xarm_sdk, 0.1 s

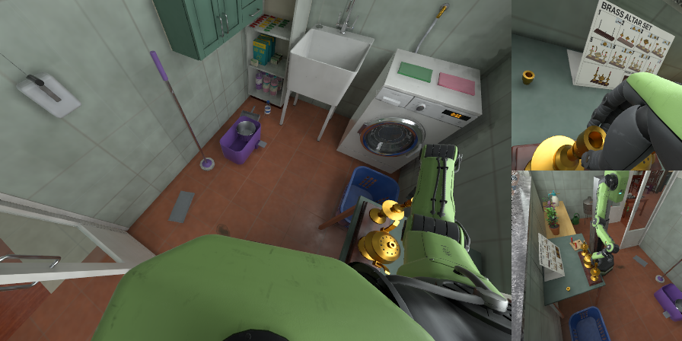R 427 -549 300, 3 1 -100, -82 -57 -3, 24, tips 14 27 124, 23 66 125, 7 65 124, -10 41 58. Base. Camera 114 12 932, 47 9 -88, 18 -98 0
arm.set_servo_cartesian([426.7, -548.6, 300.5, -178.4, -0.5, -55.3])
arm.set_gripper_position(210)
arm.move_thumb(14.3, 26.6, 124.1)
arm.move_index(22.7, 65.8, 125.5)
arm.move_middle(6.6, 64.7, 124.1)
arm.move_ring(-9.7, 40.9, 57.5)
base.move(0.0, 0.0, 0.0)

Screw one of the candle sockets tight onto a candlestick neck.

arm.set_servo_cartesian([427.5, -548.8, 300.3, -178.2, -0.1, -67.8])
arm.set_gripper_position(167)
arm.move_thumb(14.3, 25.6, 124.1)
arm.move_index(22.7, 66.8, 125.5)
arm.move_middle(6.6, 65.7, 124.1)
arm.move_ring(-9.7, 40.6, 59.3)
